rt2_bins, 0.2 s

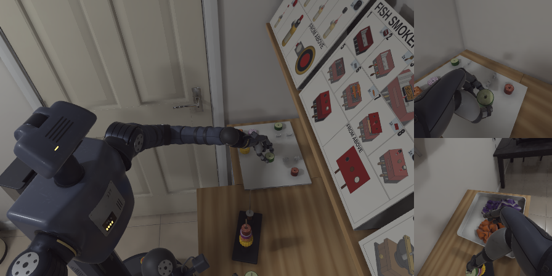R 540 -147 1176, 57 51 -64, 44 -85 -28, 96, tips 15 -12 123, 21 106 124, 4 106 125, -13 107 122, -28 104 102. L 518 503 952, 54 -17 -82, -30 -96 0, 19, tips 15 -23 124, 14 -70 125, 7 -43 66, -10 -40 59, -21 -40 53. Base. Camera 594 -372 1967, -25 65 -72, 96 28 -8

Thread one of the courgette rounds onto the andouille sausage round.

0 128 128 128 128 128 128 0 128 128 128 128 128 128 128 128 128 128 128 128 128 128 128 130 103 158 129 128 112 245 128 128 128 128 128 128 128 128 127 128 128 127 128 127 127 128 128 128
